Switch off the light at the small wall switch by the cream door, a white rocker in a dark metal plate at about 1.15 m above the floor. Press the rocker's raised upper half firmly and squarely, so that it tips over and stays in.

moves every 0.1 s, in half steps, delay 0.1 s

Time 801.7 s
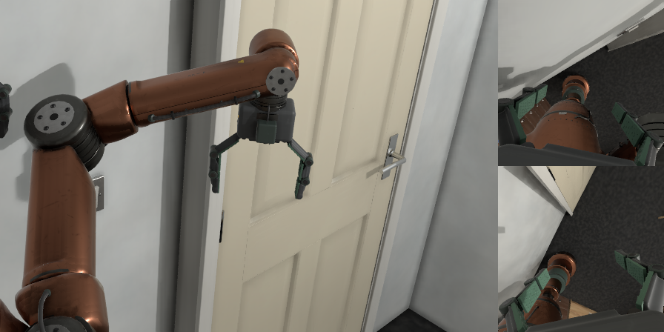C530 R523681538500600500600500500138e444644508 L397651518500600500600500500138e417625441

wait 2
R504498498501502498500
R511498493499504497500
R522498488500506493500e507514507
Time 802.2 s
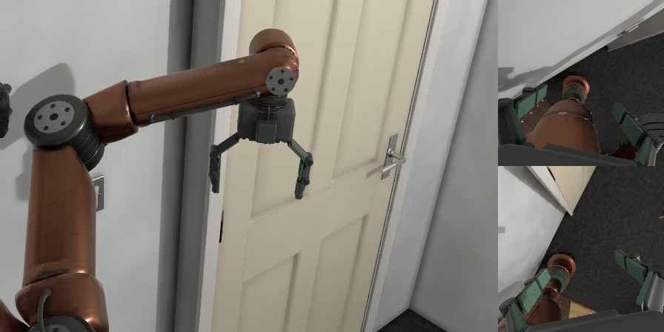C530 R523681538500600500600500500138e444644508 L397651518500600500600500500138e417625441

R534498484498508489500e511524512 L498500499
R543496480497510486500e515532514
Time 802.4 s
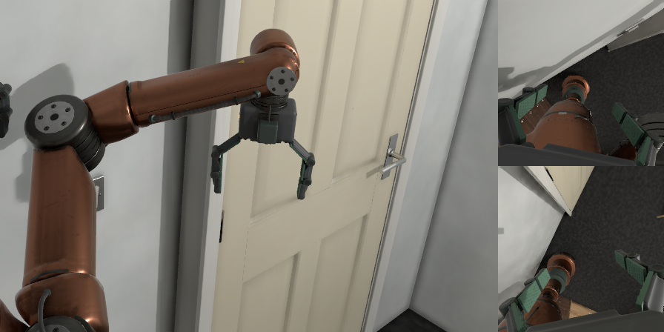C530 R525681537502600500600498498138e444644508 L397651518500600500600500500138e417625441

R551492475497512482500e518536516
R559490471497514479500e520542517
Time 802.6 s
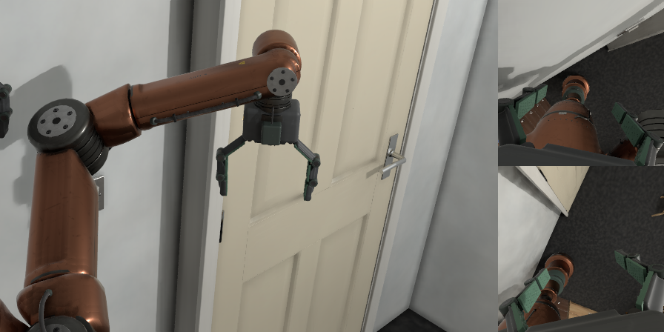C530 R528681536505600499600495496138e445647509 L397651518500600500600500500138e417625441

R566486463497516475500e523550519
R571480459495516471500e529554521
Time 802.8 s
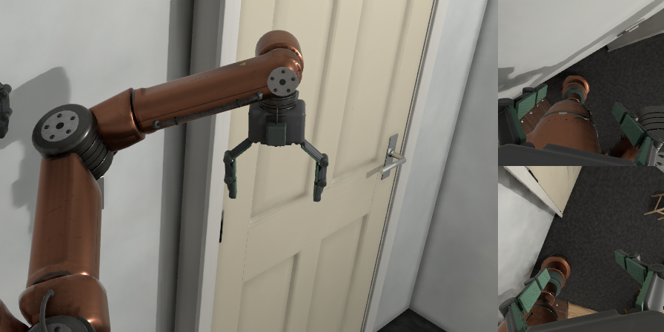C530 R532680534510599498599490492138e447650510 L397651518500600500600500500138e417625441

R575476455493518467500e529566521
R575468453493518462500e534572521
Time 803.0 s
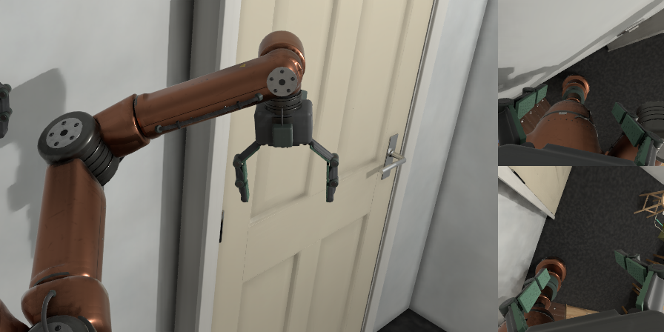C530 R538679531517598497598482488138e449654512 L397651518500600500600500500138e417625441

R573460452491518459500e535582520
R569450451489516453500e540590518
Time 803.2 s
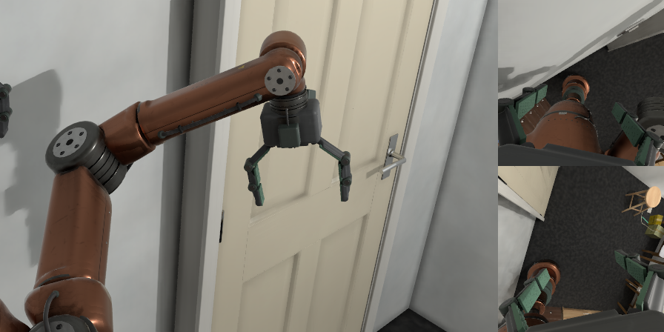C530 R544677527527596494595473484138e452659514 L397651518500600500600500500138e417625441

R563442452487516449500e541594514 Le499502502
R553434458485514445500e540598511
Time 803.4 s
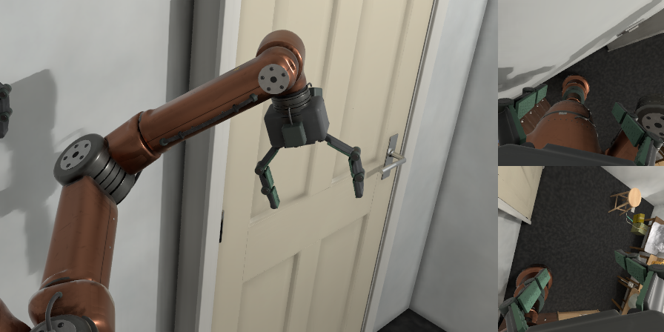C530 R550673523537592490590461480138e455666515 L397651518500600500600500500138e417625441

R541428465484512443500e543606506
R528422475481508441500e547612501
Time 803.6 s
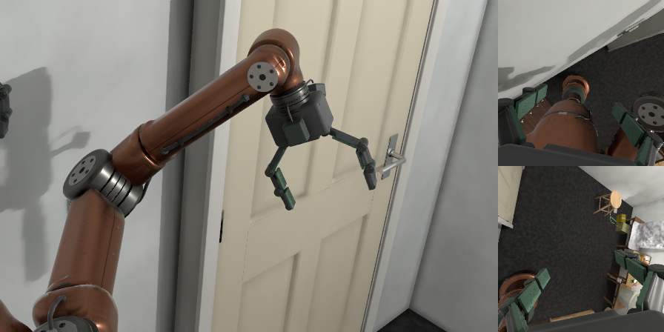C530 R555668519550585485582448478138e458673516 L397651518500600500600500500138e417625441

R511418486478504437500e548620495
R496418500475502435500e548624488
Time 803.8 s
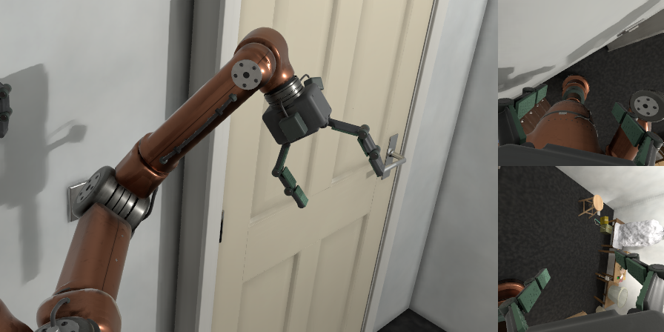C530 R558662517562576480572435478138e461682517 L397651518500600500600500500138e417625441

R475422517472498432500e548628480
R458426533467494432500e553628472
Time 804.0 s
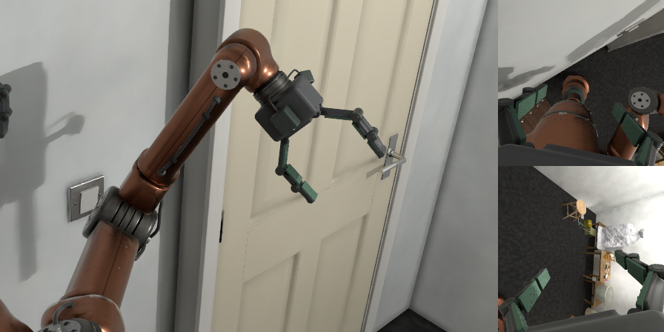C530 R558656516574562475559422482138e465691516 L397651518500600500600500500138e417625441

R442432544461490431500e560626465
R432436552451490431500e570618457
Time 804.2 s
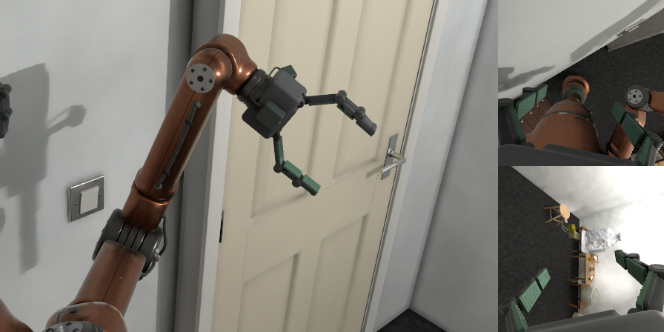C530 R556649518585545472544411490138e469701514 L397651518500600500600500500138e417625441

R424440556440494434500e581606450
R420440556427504432500e599588444
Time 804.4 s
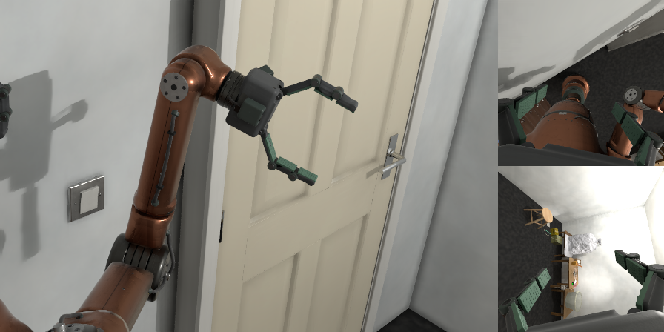C530 R550644522592524470526403502138e474711511 L397651518500600500600500500138e417625441

R419442553414516434500e619568438
R421444550405532433500e635548432
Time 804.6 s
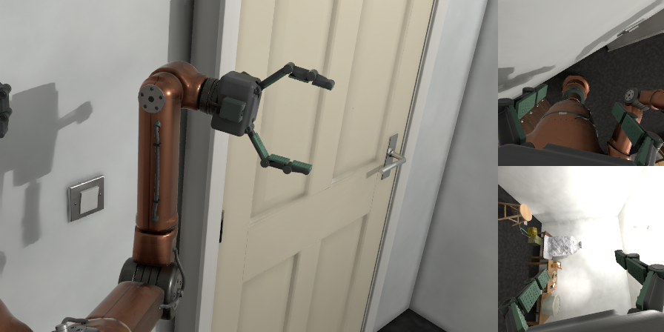C530 R544639527595502469508402519138e481718507 L397651518500600500600500500138e417625441

R426448546403548432500e647528425
R427456544408558425500e649514417
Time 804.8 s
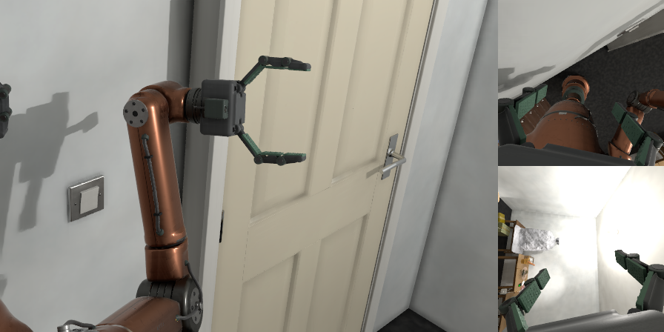C530 R538635531591476466492410543138e491723502 L397651518500600500600500500138e417625441

R425466545416558416500e651508404
R414478550424550403500e648504390
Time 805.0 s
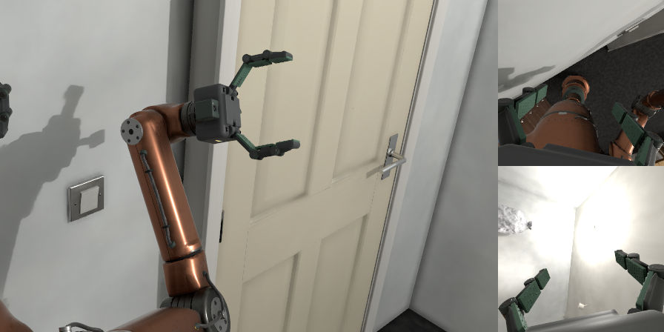C530 R532631534578450463484427566138e502725496 L397651518500600500600500500138e417625441

R395494557432534391500e643500375
R376516566432512384500e632496366
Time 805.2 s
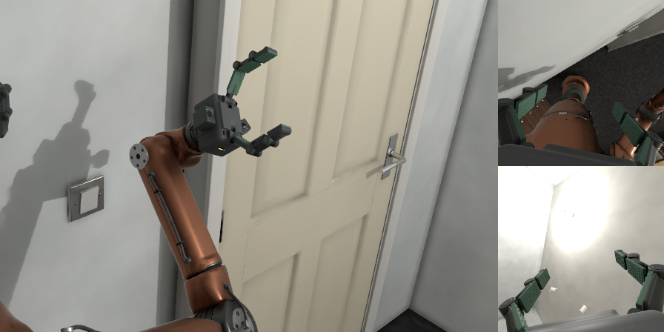C530 R526628538558425467480448583138e514725488 L397651519500600500600500500138e417625441

R363544572429494387500e620492363
R357572573427480395500e603486366
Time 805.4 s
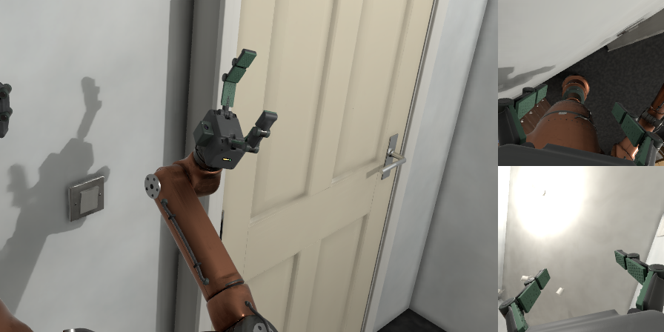C530 R517629543530407480473471592138e525725478 L397651518500600500600500500138e417625441

R359600567425474405500e589478374
R366624562423472416500e576470383
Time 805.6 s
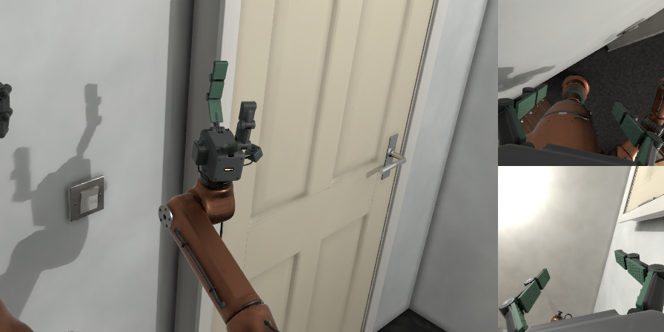C530 R506633549502400500464499593138e533725468 L397651518500600500600500500138e417625441

R377644552421472427500e567464391
R391662542421476434500e559458400
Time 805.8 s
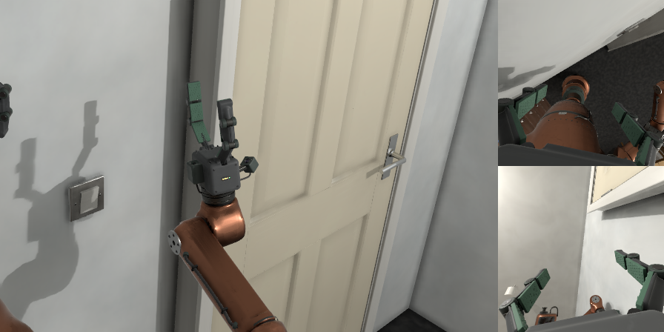C530 R495642554478405519460527588138e539724459 L397651518500600500600500500138e417625441

R405672530421478441500e551454407
R422678519425484446500e545450417
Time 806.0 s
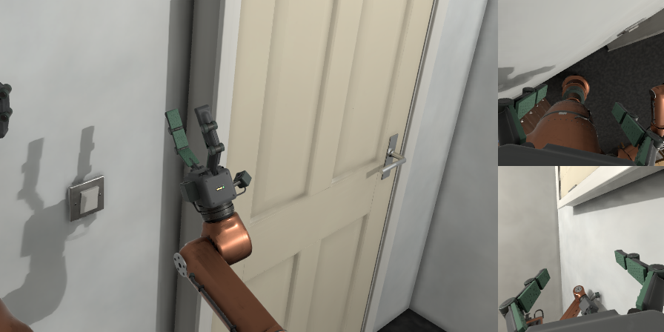C530 R486655558459417537462552576138e544721450 L397651518500600500600500500138e417625441

R435676509427486451500e537452426
R451672500432490457500e532450435
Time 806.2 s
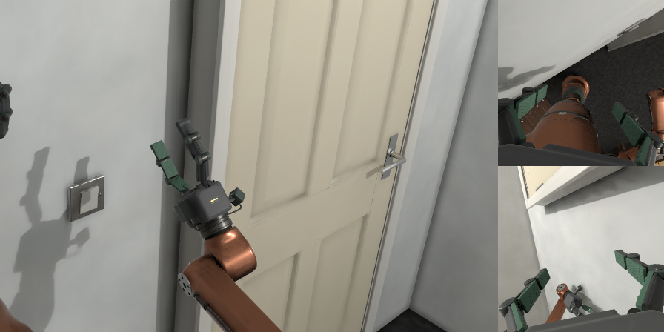C530 R479669560445433550467572561138e548718444 L397651518500600500600500500138e417625441

R463664491436494462500e526450443
R473652483443496466500e523450453
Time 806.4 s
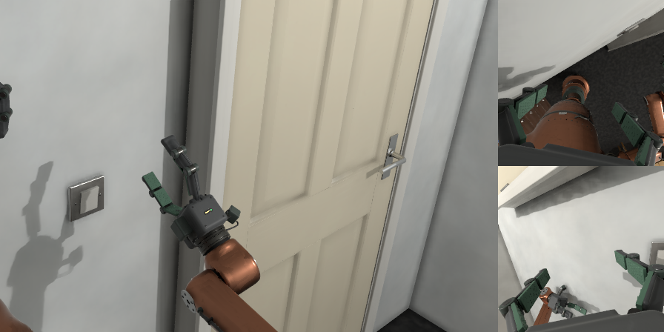C530 R474683560437451560475586545138e550715438 L397651518500600500600500500138e417625441

R483638478448498470500e519452458
R489622476455498474500e516458463
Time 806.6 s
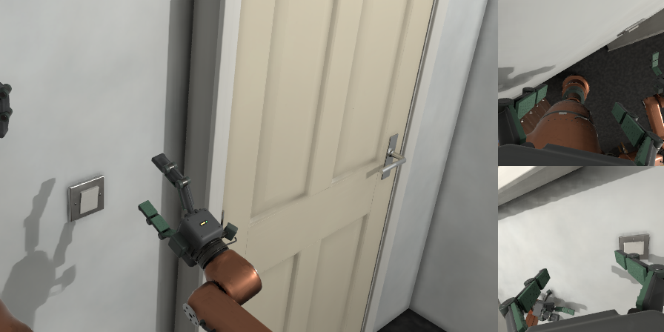C530 R472696559432467566483594530138e552711434 L397651518500600500600500500138e417625441

R494602475462500478500
R497584479468500482500
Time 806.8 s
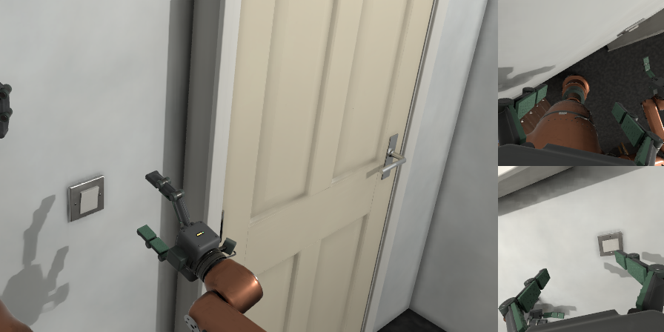C530 R471706557430481569491598517138e553708431 L397651518500600500600500500138e417625441

R497564482477500488500
R499546487485500490500
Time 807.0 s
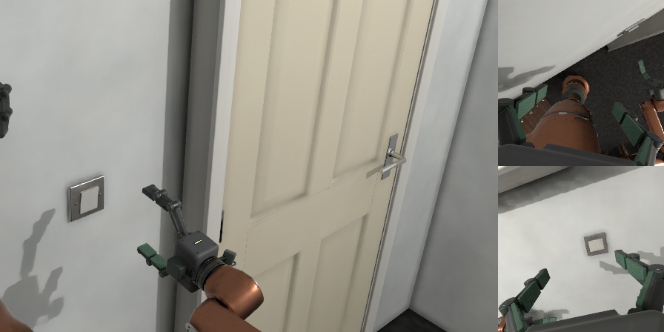C530 R471713556429492570496600507138e554706429 L397651518500600500600500500138e417625441

R498526492490500494500
R499512494
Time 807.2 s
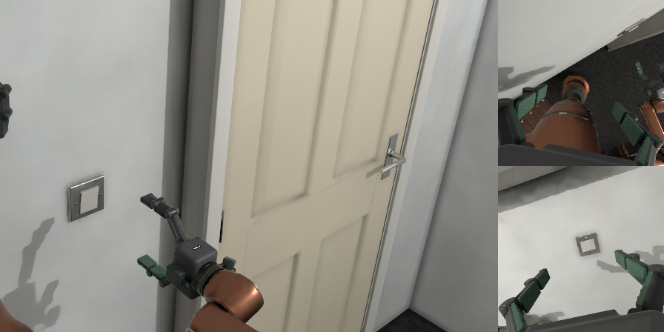C530 R471718554429497571498600502138e555704428 L397651518500600500600500500138e417625441

hold
hold
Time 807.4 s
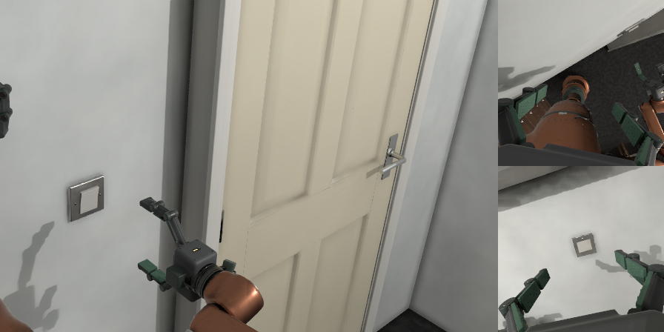C530 R471719554429500571500600500138e555703428 L397651518500600500600500500138e417625441

hold
hold
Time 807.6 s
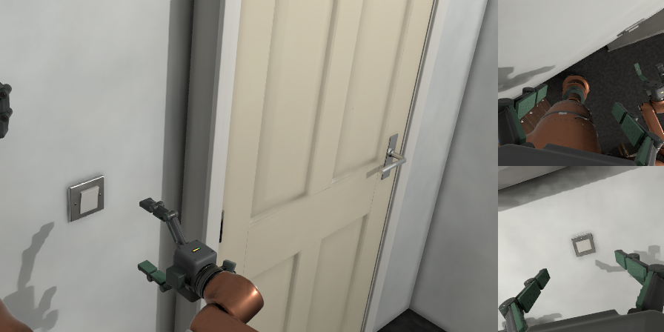C530 R471720554429500571500600500138e555703427 L397651518500600500600500500138e417625441

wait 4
R496498502500500500460
R492498505500500500460
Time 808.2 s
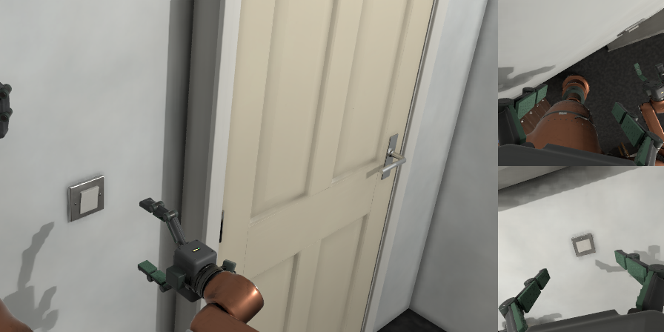C530 R471720554429500571500600500138e555703427 L397651518500600500600500500138e417625441

R486496510500500500460
R480496516500500500460
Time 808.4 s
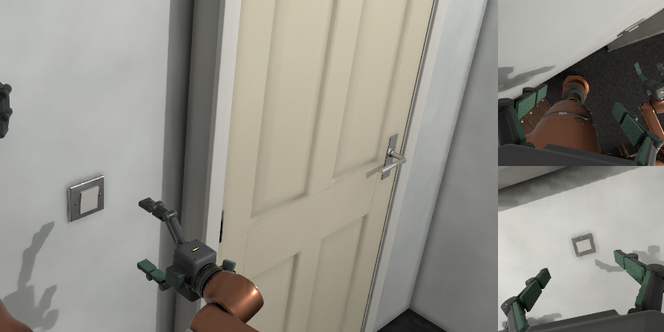C530 R470719554429500571500600500133e555703428 L397651518500600500600500500138e417625441

R476498523500500500460
R471498527500500500460
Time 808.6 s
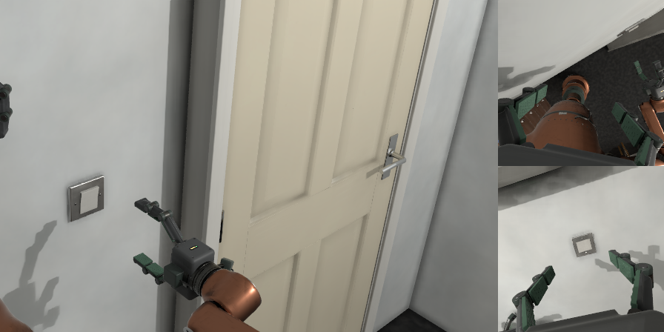C530 R469719555429500571500600500116e554704429 L397651518500600500600500500138e417625441

R468496532500500500460
R461494535500500500460
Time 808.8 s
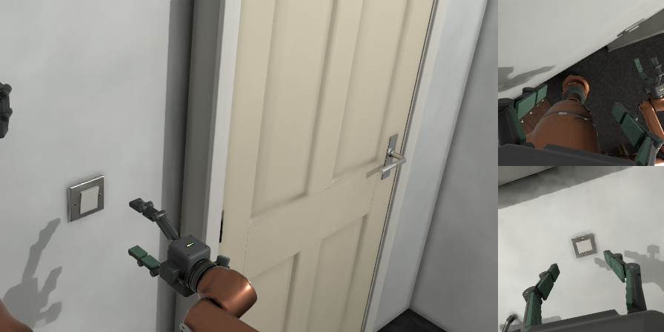C530 R467719557429500571500600500098e554707431 L397651518500600500600500500138e417625441

R459496538500500500460
R454496542500500500460
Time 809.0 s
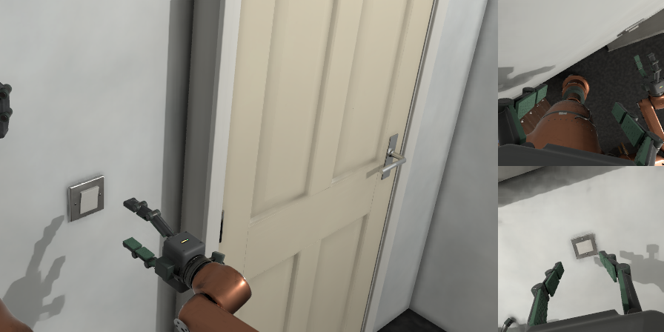C530 R464719560429500570500600500080e552710434 L397651518500600500600500500138e417625441

R456496543500500500460
R456496543500502500460
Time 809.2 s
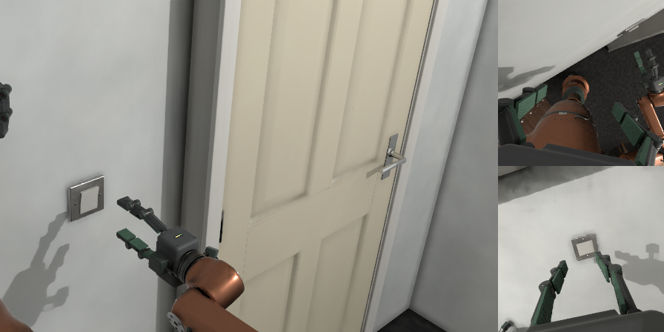C530 R461719563429500570500600500062e551713438 L397651518500600500600500500138e417625441

R458494540500502500460
R460496537500500500460
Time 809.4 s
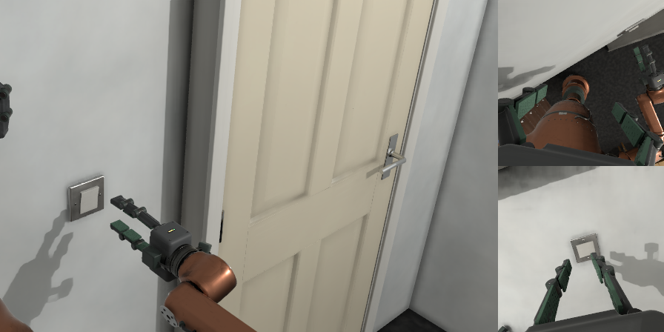C530 R458718567429500570500600500044e548717442 L397651518500600500600500500138e417625441

R463494533500500500466
R465494533
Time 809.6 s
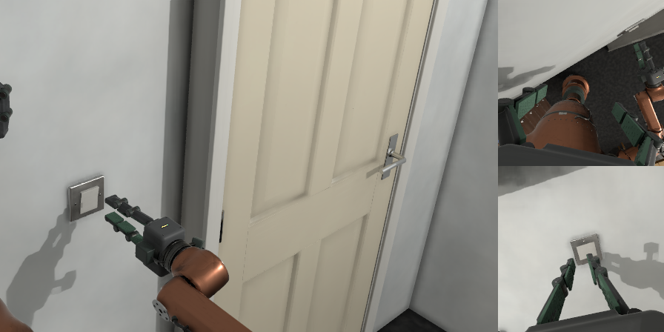C530 R454718570429500571499600500026e546721446 L397651518500600500600500500138e417625441

R470496528
R473494523
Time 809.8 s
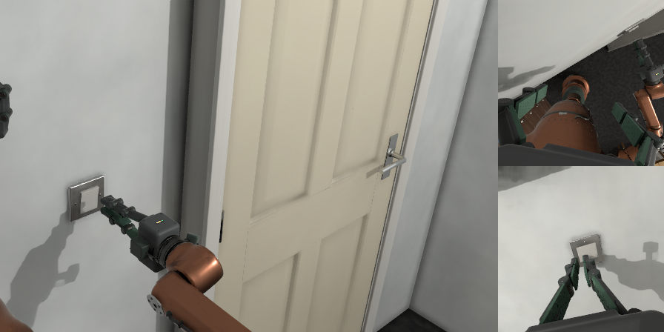C530 R451718573429500571499600500008e544723449 L397651518500600500600500500138e417625441

R479498518
R485498512
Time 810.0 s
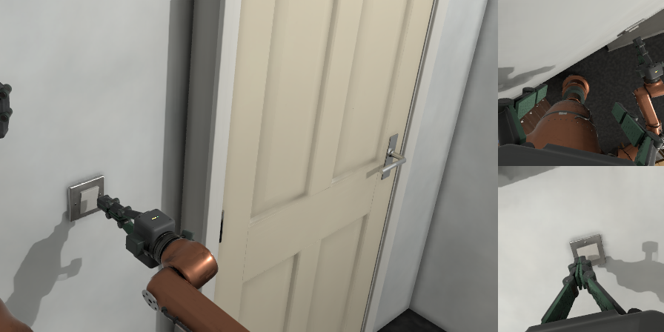C530 R449717575429500571499600500000e542724452 L397651518500600500600500500138e417625441

R491500506
hold
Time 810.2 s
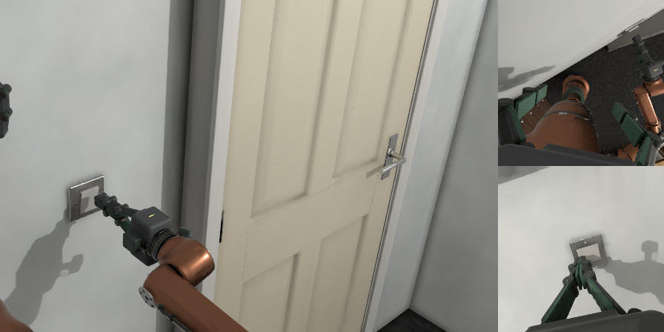C530 R448717576429500571499600500000e541726453 L397651518500600500600500500138e417625441

hold
hold
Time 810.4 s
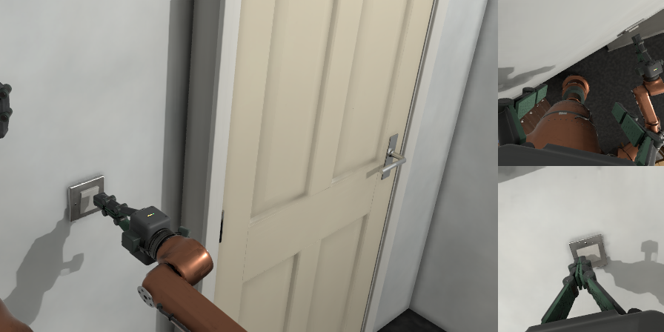C530 R447717576429500571499600500000e541726453 L397651518500600500600500500138e417625441

R496500502
R495500504
R491500506
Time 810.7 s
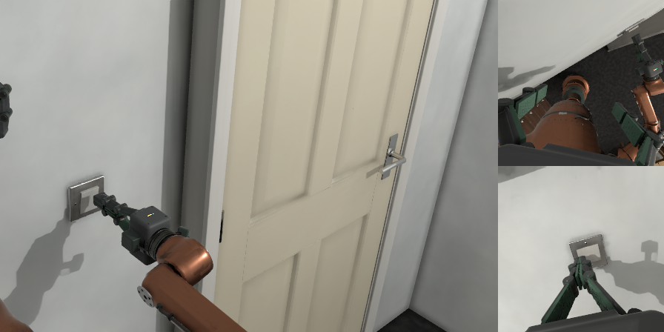C530 R447717576429500571499600500000e540726454 L397651518500600500600500500138e417625441

R489502507
R486502510
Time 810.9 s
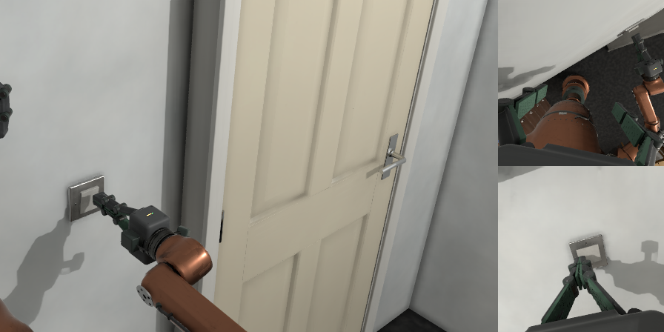C530 R447717577429500571499600500000e540726454 L397651518500600500600500500138e417625441

R485502512
R484500514
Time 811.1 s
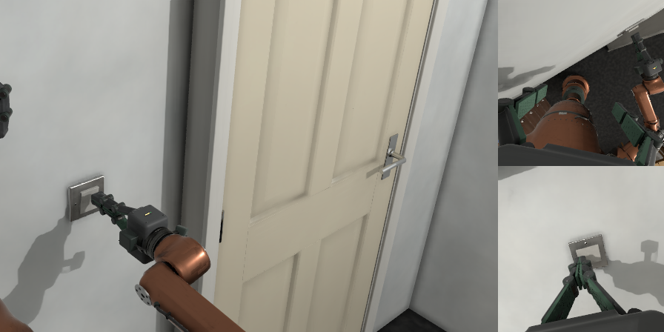C530 R446718578429500571499600500000e539727455 L397651518500600500600500500138e417625441

R483500515
R483500515
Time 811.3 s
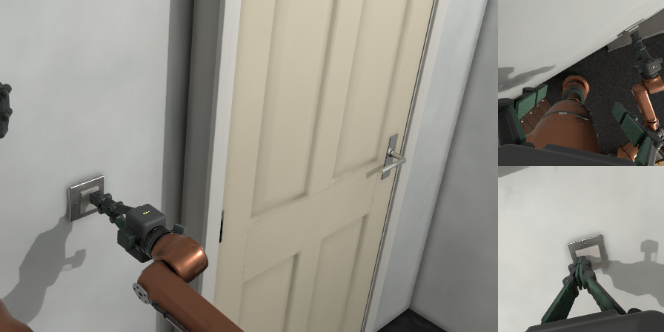C530 R445718579429500571499600500000e538728456 L397651518500600500600500500138e417625441

R484500514
R487502513
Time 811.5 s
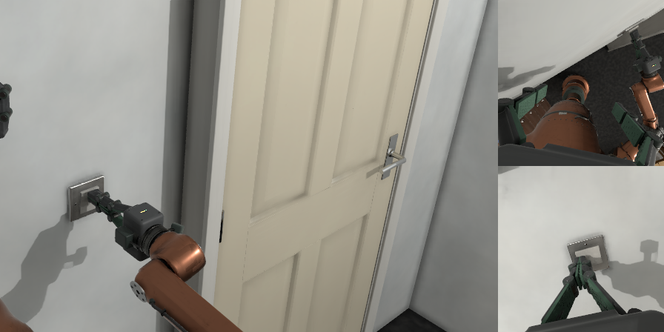C530 R443718580429500571499600500000e537729458 L397651518500600500600500500138e417625441

R488502511
R489500510
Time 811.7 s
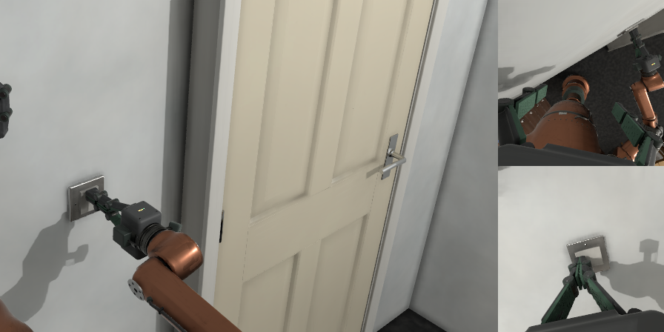C530 R442718581429500571499600500000e536729459 L397651518500600500600500500138e417625441

hold
hold
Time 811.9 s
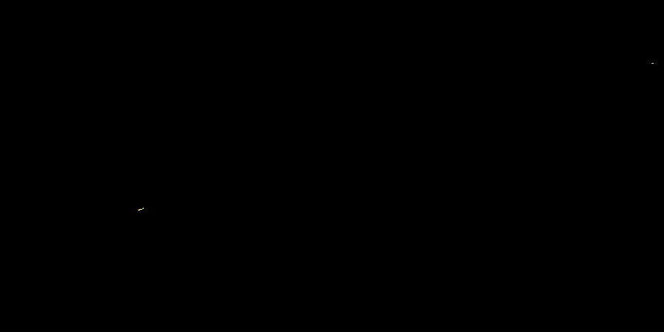C530 R442718582429500571499600500000e535730460 L398651518500600500600500500138e417625441

hold
R494498506
R495498504 L497500501
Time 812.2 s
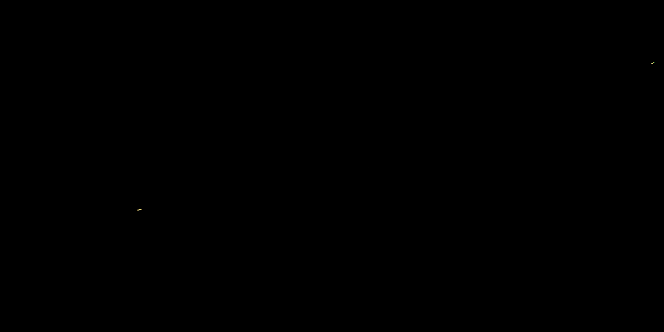C530 R442718582429500571500600500000e535730460 L398651518500600500600500500138e417625441

R500498500
R506498494
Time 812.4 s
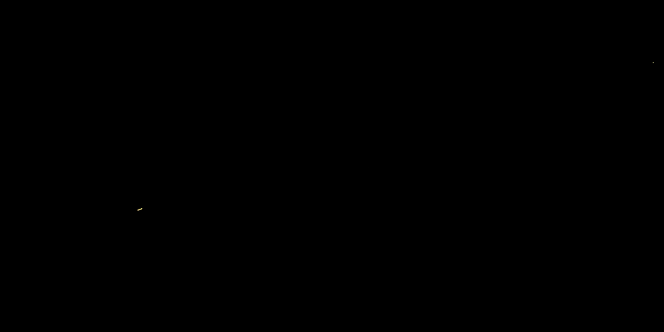C530 R442718582429500571500600500000e535730460 L398651518500600500600500500138e417625441

R511498486
R517498480
